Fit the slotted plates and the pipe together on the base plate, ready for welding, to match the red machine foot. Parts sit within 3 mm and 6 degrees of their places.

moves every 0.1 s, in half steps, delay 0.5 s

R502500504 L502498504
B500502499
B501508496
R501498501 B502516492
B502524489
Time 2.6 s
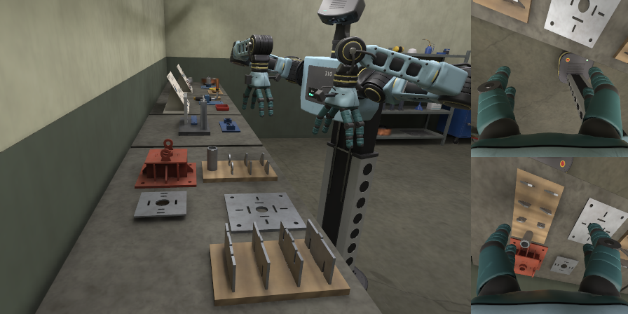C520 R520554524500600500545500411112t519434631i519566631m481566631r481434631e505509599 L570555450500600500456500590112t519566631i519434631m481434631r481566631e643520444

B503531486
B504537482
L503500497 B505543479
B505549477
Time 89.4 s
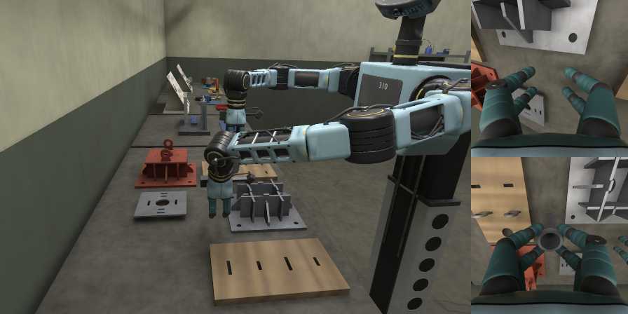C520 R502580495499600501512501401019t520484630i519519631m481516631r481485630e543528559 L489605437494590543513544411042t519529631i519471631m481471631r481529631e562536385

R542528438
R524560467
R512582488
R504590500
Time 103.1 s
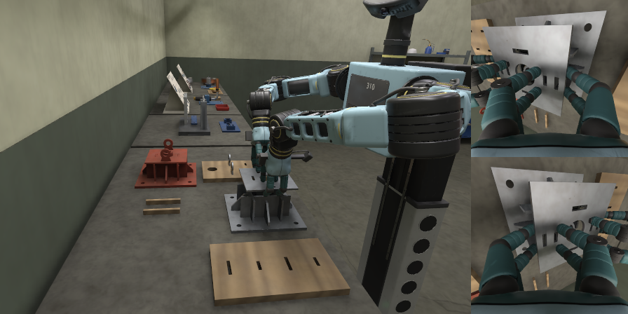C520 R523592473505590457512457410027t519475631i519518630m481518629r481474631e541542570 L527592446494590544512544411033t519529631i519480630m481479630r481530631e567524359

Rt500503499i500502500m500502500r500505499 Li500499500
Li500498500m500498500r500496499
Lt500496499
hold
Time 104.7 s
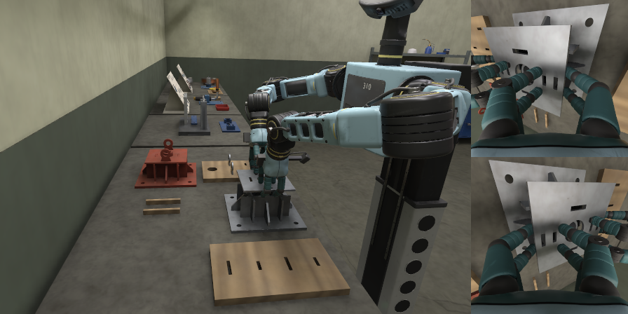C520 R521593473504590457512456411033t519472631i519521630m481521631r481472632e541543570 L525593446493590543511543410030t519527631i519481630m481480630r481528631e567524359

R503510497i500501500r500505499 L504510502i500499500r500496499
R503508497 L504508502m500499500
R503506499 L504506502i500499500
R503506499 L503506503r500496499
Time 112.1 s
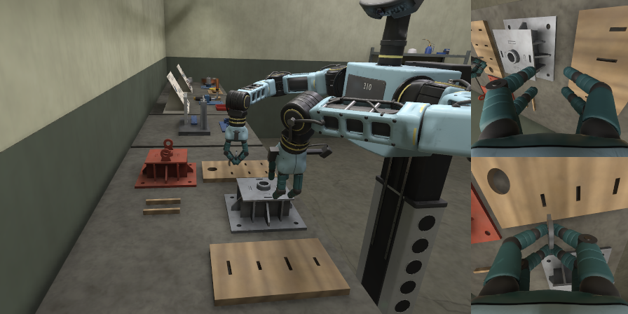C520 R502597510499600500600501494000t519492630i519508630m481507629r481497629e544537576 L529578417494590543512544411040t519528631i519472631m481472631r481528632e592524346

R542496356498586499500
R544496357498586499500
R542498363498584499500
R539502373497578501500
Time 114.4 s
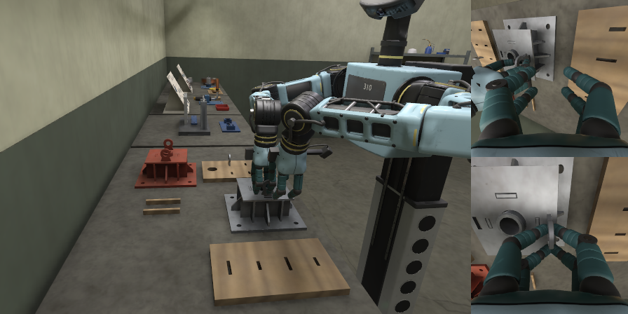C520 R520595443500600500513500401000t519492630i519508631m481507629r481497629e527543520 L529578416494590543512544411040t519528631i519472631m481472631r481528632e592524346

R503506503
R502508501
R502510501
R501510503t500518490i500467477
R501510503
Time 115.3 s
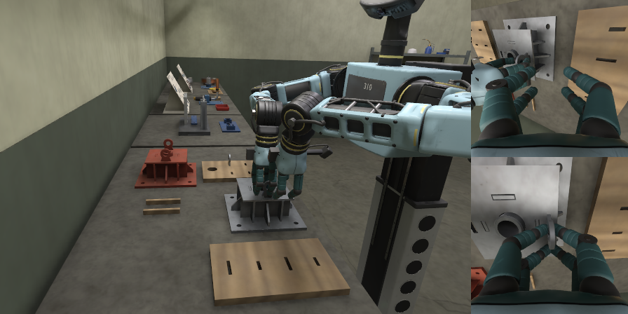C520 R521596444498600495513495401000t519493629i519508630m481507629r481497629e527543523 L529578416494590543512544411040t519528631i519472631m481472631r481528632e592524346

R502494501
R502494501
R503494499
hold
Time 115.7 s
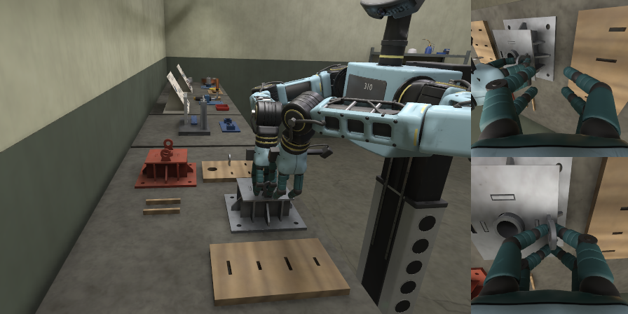C520 R521596444499600495513495401000t519493629i519508630m481507629r481497629e527543523 L529578416494590543512544411040t519528631i519472631m481472631r481528632e592524346

hold
hold
R503500503
hold
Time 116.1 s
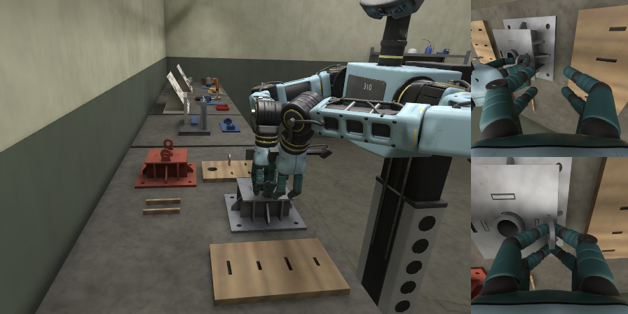C520 R521596444499600495513495401000t519493629i519508630m481507629r481497629e527543523 L529578416494590543512544411040t519528631i519472631m481472631r481528632e592524346

R503504503
R503506503
R501508503
R502508501
R502506501
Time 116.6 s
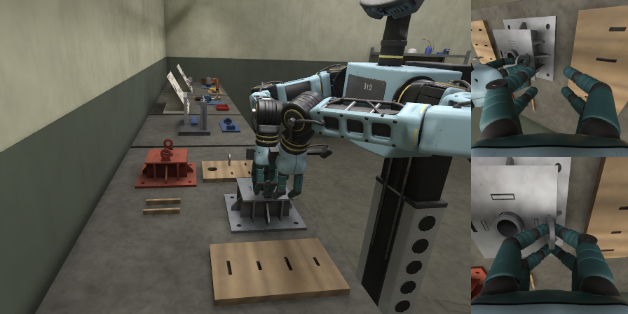C520 R521595443498600495513495401000t519493629i519508630m481507629r481497629e527543523 L529578416494590543512544411040t519528631i519472631m481472631r481528632e592524346

hold
hold
Rt500513494i500474484m500479488r500521487
R501498503t500505498i500490495m500492496r500507496
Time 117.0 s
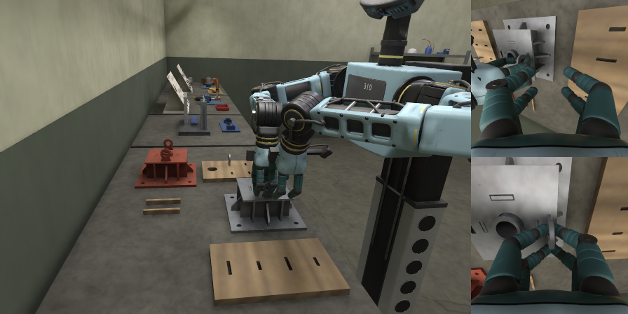C520 R521597444498600495513495401000t519493629i519508630m481507629r481497629e527543523 L529578416494590543512544411040t519528631i519472631m481472631r481528632e592524346

R501496503t500499500i500501500m500501500r500499500
R503494503t500497500i500503500m500503500r500497500
R503488503t500496500i500505500m500505500r500496500
R503478503t500487501i500513500m500510501r500486501
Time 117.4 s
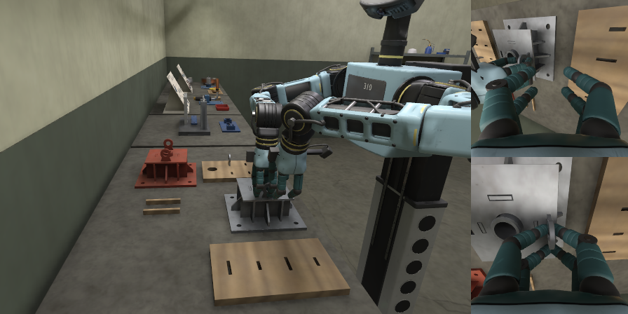C520 R521597443498600495513495401000t519493629i519508630m481507629r481497629e527544523 L529578416494590543512544411040t519528631i519472631m481472631r481528632e592524346

R501454503t500489501i500511500m500510501r500485501
R500432509500502500500m500508501
R495422529500510500500i500503500m500505501r500493501
R491432553501520498500
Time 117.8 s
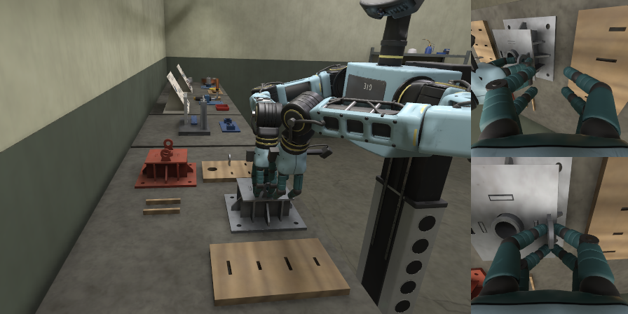C520 R521597444498600495513495401005t519490630i519511631m481510629r481495629e527544523 L529578416494590543512544411040t519528631i519472631m481472631r481528632e592524346

R480460586501534498500
R474492614502546496500e506498600
R469514633502554496500r500499500
R469524642502558496500
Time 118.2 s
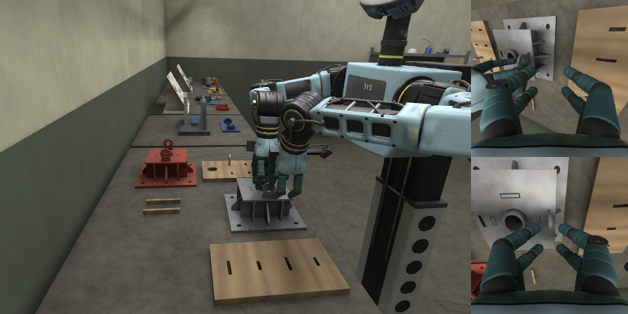C520 R521588444498600495512495401027t519478631i519522631m481520630r481481630e527541523 L529578416494590543512544411040t519528631i519472631m481472631r481528632e592524346

R468528644502558496500
R470530645502560496500
R468530644503560497500
R468530644504560495500
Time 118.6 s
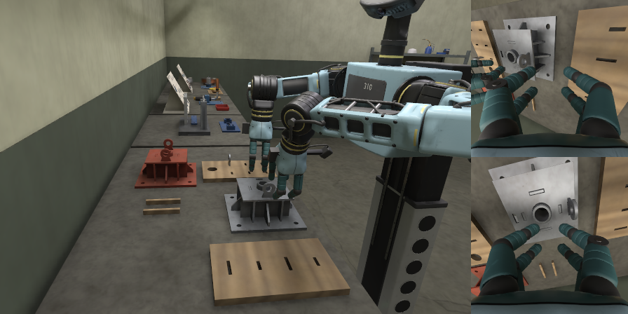C520 R517582460498600495490495401028t519478631i519522631m481521631r481479631e526538535 L529578416494590543512544411040t519528631i519472631m481472631r481528632e592524346

R468532644504558495500
R468530644503558497500e567484584
R468530644503558499500
R468528644503558499500
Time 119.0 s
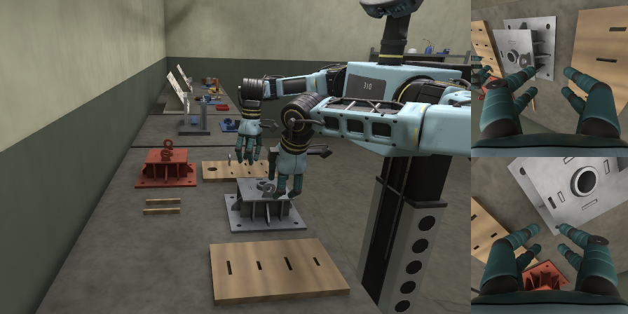C520 R511587485498600495456495410028t519478631i519522631m481521631r481478631e533540558 L529578417494590543512544411040t519528631i519472631m481472631r481528632e592523346

R469528642503560499500
R470528640504558500500
R471526634504556500500
R473522620504550500500
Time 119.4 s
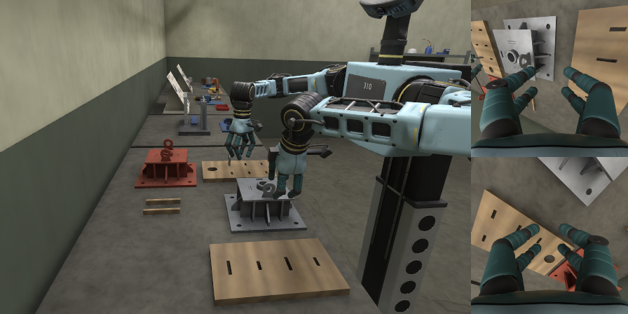C520 R505592510499600497427497432028t519478631i519522631m481521631r481478631e544540575 L529578417494590543512544411040t519528631i519472631m481472631r481528632e592523346

R481518593503538499500
R486512564502526501500
R493506534502514501500
hold
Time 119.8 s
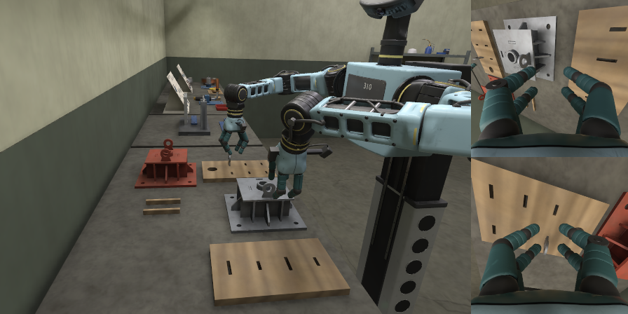C520 R499598536499600499407499463028t519478631i519522631m481521631r481478631e556537586 L529578417494590543512544411040t519528631i519472631m481472631r481528632e592523346

hold
R503498499
hold
hold
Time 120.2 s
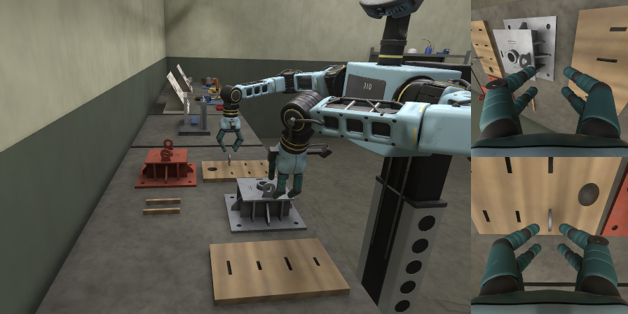C520 R495601552500600500401500485028t519478631i519522631m481521631r481478631e561536589 L529578417494590543512544411040t519528631i519472631m481472631r481528632e592523346

hold
R503498497
hold
R502498496
hold
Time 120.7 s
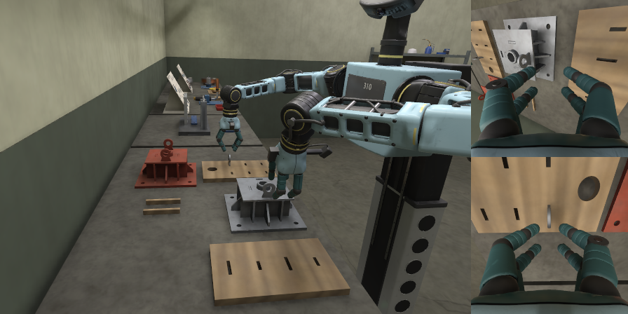C520 R495601553500600500401500486028t519478631i519522631m481521631r481478631e562536589 L529578417494590543512544411040t519528631i519472631m481472631r481528632e592523346

hold
hold
R503520499t500504500i500495500m500495500r500505500
R503542499500498500500
R503556499t500504500r500505500
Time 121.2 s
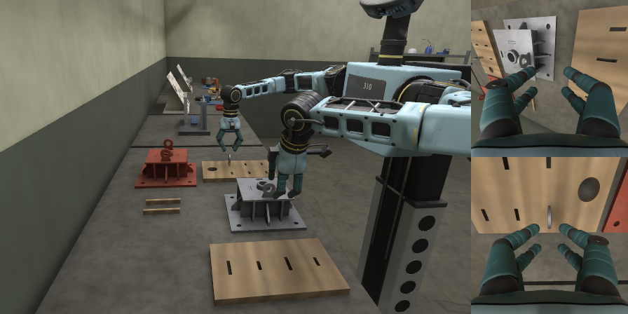C520 R495601552500600500401500486028t519478631i519522631m481521631r481478631e562536589 L529578417494590543512544411040t519528631i519472631m481472631r481528632e592523346

R504558500t500504500i500495500m500495500r500505500
R504546502t500504500i500495500m500495500r500505500
R502532501t500504500r500505500
Rt500504500i500495500m500495500r500505500
R503506499t500504500i500495500m500495500r500505500
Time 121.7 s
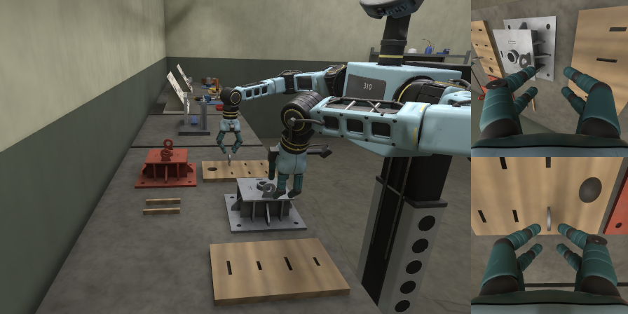C520 R495604552500600500401500486022t519481631i519519631m481518631r481481631e561537589 L529578417494590543512544411040t519528631i519472631m481472631r481528632e592523346

Rt500504500m500495500r500505500
Rt500504500i500495500m500495500r500505500
Rt500504500i500495500m500495500r500505500
Rt500503498i500493497m500495497r500506497
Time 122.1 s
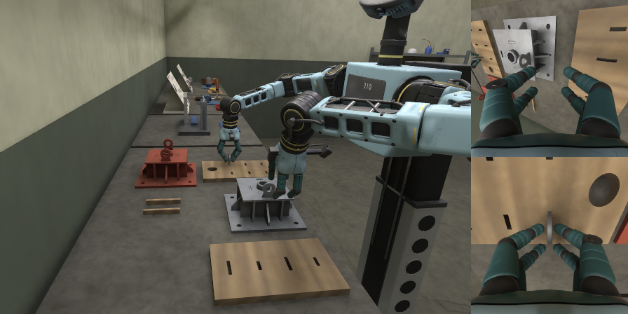C520 R495613552500600500401500485012t519485631i519514631m481513631r481486631e560539588 L529578417494590543512544411040t519528631i519472631m481472631r481528632e592523346

Rt500511494i500481489m500483490r500518490
R502498501t500519489i500470480m500472481r500528481
R502492501t500521488i500469479m500470479r500530479
R503484499
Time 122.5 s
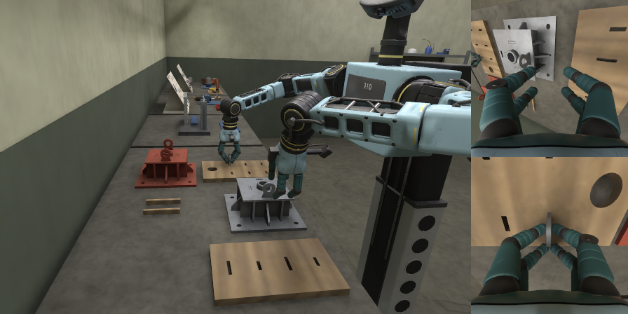C520 R495614552500600500401500485004t519490631i519510631m481508631r481492631e560540588 L529578417494590543512544411040t519528631i519472631m481472631r481528632e592523346

R505470489499494502500
R509456476499486502500
R515448448500472500500
R523448422500456500500e480490491
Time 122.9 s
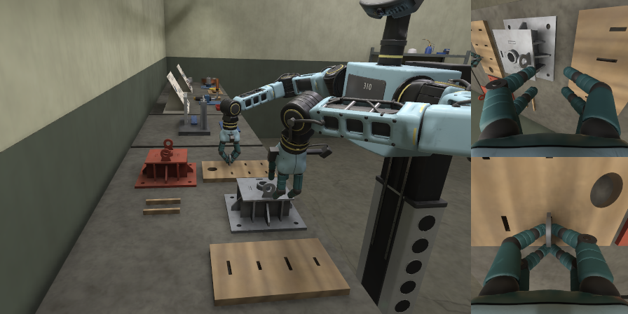C520 R495614552500600500401500485000t519491630i519507630m481505630r481495630e560540588 L529578417494590543512544411040t519528631i519472631m481472631r481528632e592523346

R531458395501440498500
R534466379501430498500
R538472370501426498500
R539474368500426500500
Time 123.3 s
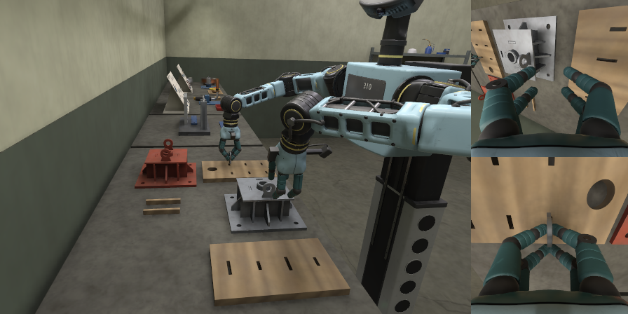C520 R495610550499600500402499482000t519492630i519507630m481505630r481495630e561538588 L529578417494590543512544411040t519528631i519472631m481472631r481528632e592523346

R539472368500426500500
R538472370498424499500
R538474370499424497500
R539474368498424499500e435506417
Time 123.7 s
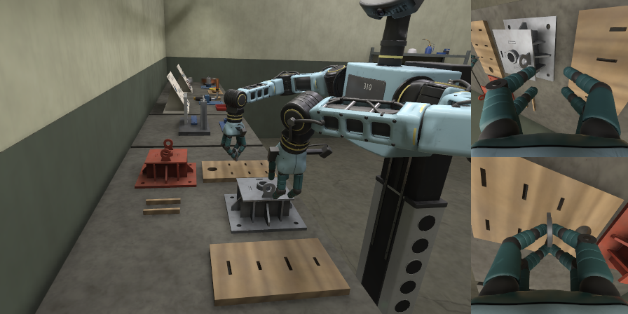C520 R500602534499600500413499451000t519492630i519507630m481505630r481495630e556538586 L529578417494590543512544411040t519528631i519472631m481472631r481528632e592524346

R538474370498426499500e437502407
R538476374498428499500e443498403
R533488392498438499500
R526500415500450500500
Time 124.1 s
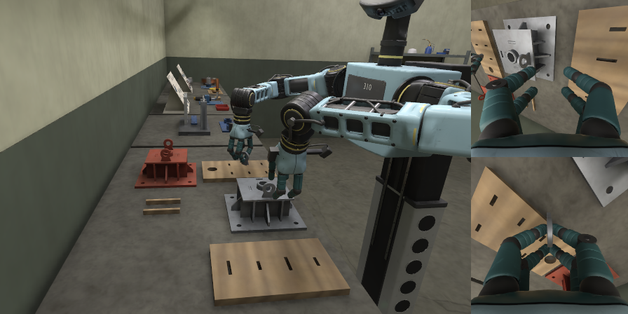C520 R506597510499600501445500417000t519492630i519507630m481505630r481495630e546541576 L529578417494590543512543411040t519528631i519472631m481472631r481528632e592524346

R518510447500468500500
R511514472497482501500
hold
hold
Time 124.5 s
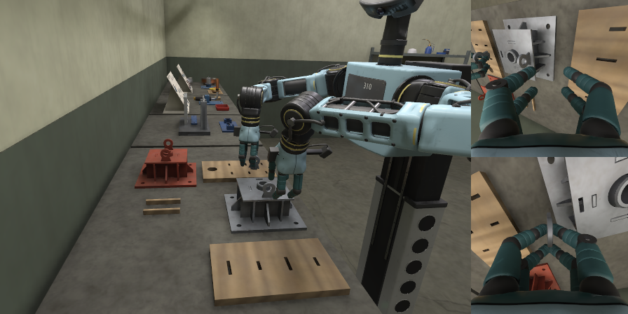C520 R513593487500600500488500401000t519492630i519507630m481505630r481495630e534542560 L529578417494590543512543411040t519528631i519472631m481472631r481528632e592523346

hold
R502500501
R502500501
hold
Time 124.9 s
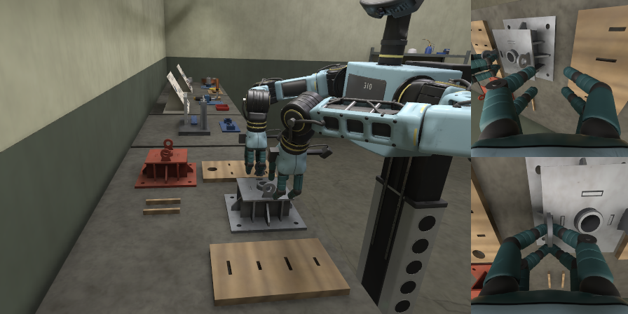C520 R516594474500600501512501401000t519492630i519507630m481505630r481495630e530543550 L529578416494590543512544411040t519528631i519472631m481472631r481528632e592523346

hold
hold
R502500505t500519490i500469478
hold
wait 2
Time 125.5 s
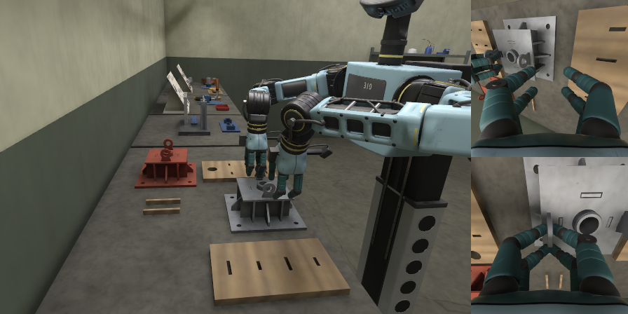C520 R517595474500600500513500401000t519492630i519507630m481505630r481495630e530543550 L529578416494590543512544411040t519528631i519472631m481472631r481528632e592523346

R501498498
R500498496
R499500497
R500502500
R502506501
R504508502
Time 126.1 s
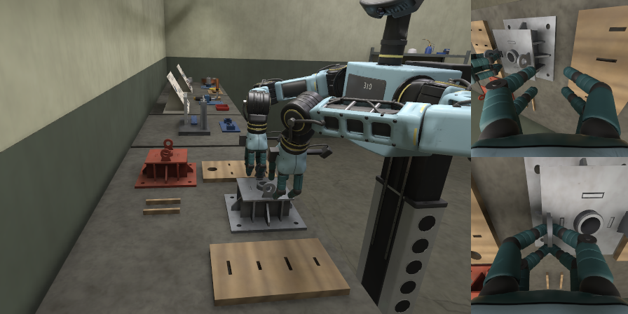C520 R517595475500600500513500401000t519492630i519507630m481505630r481495630e530543550 L529578417494590543512544411040t519528631i519472631m481472631r481528632e592523346

R504510502
R501508503
R501506503
hold
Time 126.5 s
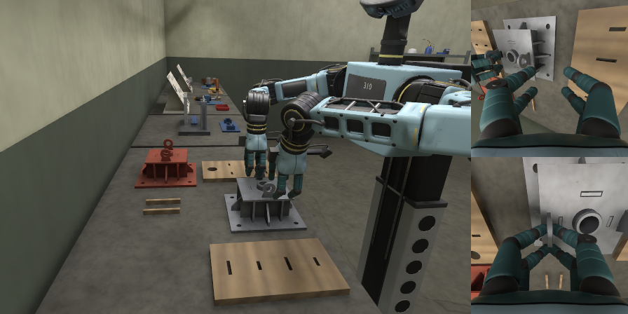C520 R516595474500600500513500401000t519492630i519507630m481505630r481495630e530543549 L529578416494590543512544411040t519528631i519472631m481472631r481528632e592523346

hold
hold
R502498501t500510495i500483490m500484491r500516491
Rt501500500i500500501m500500499r500501500
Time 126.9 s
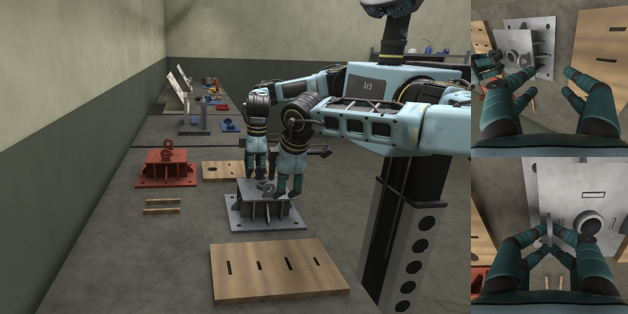C520 R516597474500600500513500401000t519492630i519507630m481505630r481495630e530544549 L529578417494590543512544411040t519528631i519472631m481472631r481528632e592523346

R502496501t500498500i500502500m500502500r500498500
R502494501t500496500i500504500m500504500r500496500
R503488503t500489500i500511499m500511500r500487500
R503480503t500485501i500515500m500515501r500484501
R501456503t500490501i500512500m500513501
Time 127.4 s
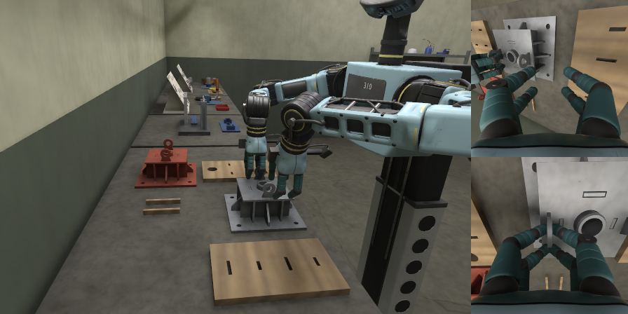C520 R516597474500600500513500401000t519492630i519507630m481505630r481495630e530544549 L529578416494590543512544411040t519528631i519472631m481472631r481528632e592523346

R502434505r500492500
R503416521m500504500
R506414545
R509428577r500499500
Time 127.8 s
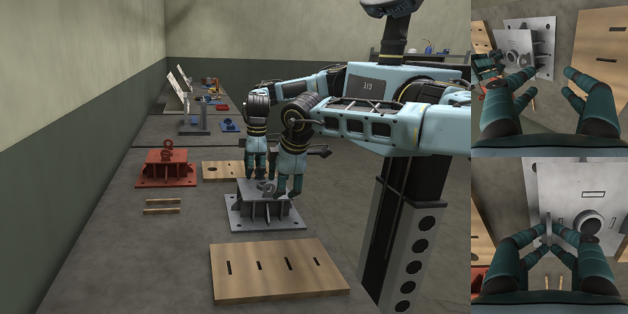C520 R516596474500600500513500401010t519486630i519512631m481510630r481490630e530544549 L529578416494590543512544411040t519528631i519472631m481472631r481528632e592523346

R511446604
R513462625
R513470634e570476610
R513474638e582474604
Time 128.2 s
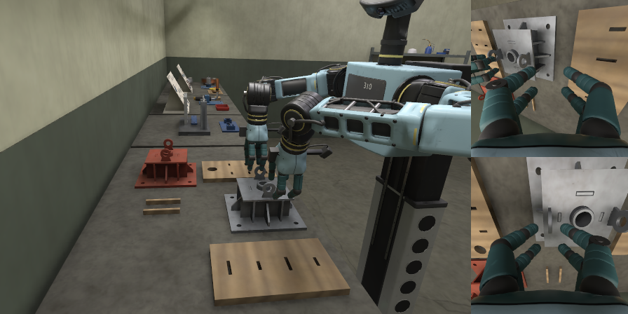C520 R516586475500600499513500401032t519476631i519524631m481523631r481477631e530540550 L529578416494590543512544411040t519528631i519472631m481472631r481528632e592523346

R514474637e593474598
R515476630
R513478619
R510484593
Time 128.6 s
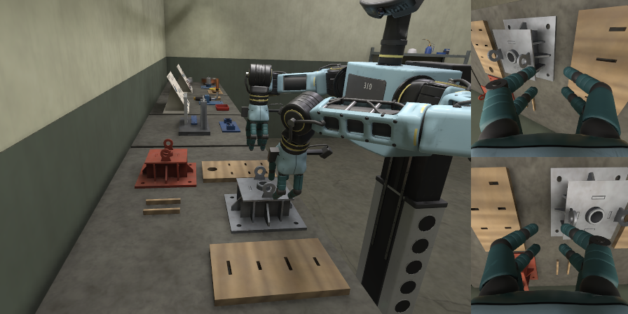C520 R518575491499600499513499401032t519476631i519524631m481524631r481476631e536536565 L529578416494590543512544411040t519528631i519472631m481472631r481528632e592523346

R508490563
R506494534
R502498514503500499500
hold
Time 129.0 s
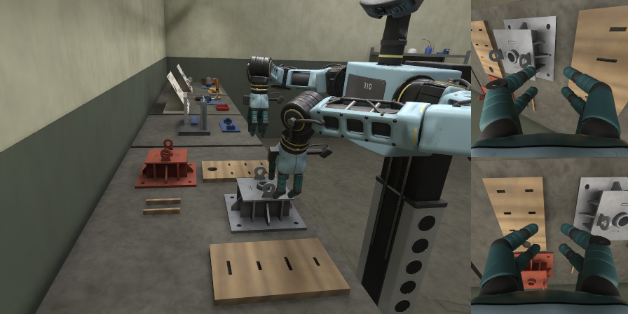C520 R520570515499600499513499401032t519476631i519524631m481524631r481476631e552531583 L529578417494590543512544411040t519528631i519472631m481472631r481528632e592523346

hold
hold
hold
hold
